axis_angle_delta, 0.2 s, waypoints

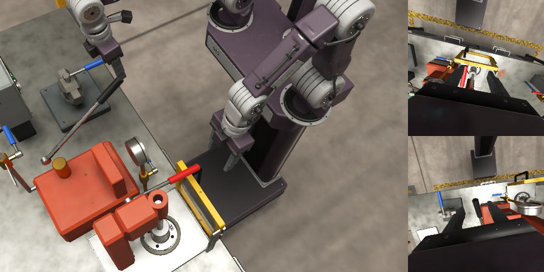R 466 -183 1301, -14 1 -99, -9 100 2, 63. L 352 190 1271, 14 0 -99, 0 100 0, 64. Camera 705 507 2280, -30 -34 -89, -83 55 7

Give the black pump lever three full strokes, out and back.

done
